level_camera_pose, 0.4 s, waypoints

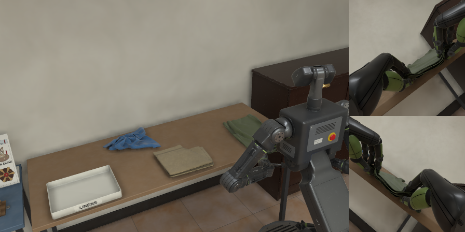R 560 1152 1739, -57 61 55, -45 -79 42, 2, tips 16 36 125, 22 52 126, 4 54 126, -12 49 122, -27 49 110. L 449 1152 1692, -3 62 79, 3 79 -62, 1, tips 16 -40 125, 22 -56 127, 4 -56 127, -12 -48 122, -27 -49 109. Base. Camera 1166, -3 45 89, 100 6 0
R640788685443561555455421542002t500500500i500500500m500500500r500500500l500500500 L612788673497562579503579438001t500500500i500500500m500500500r500500500l500500500 B500500500

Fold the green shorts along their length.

R640782684444565552454424546000t504535483i497479491m501489494r501496498 L612782673498565576504576435000t504465482i497522490m501513494
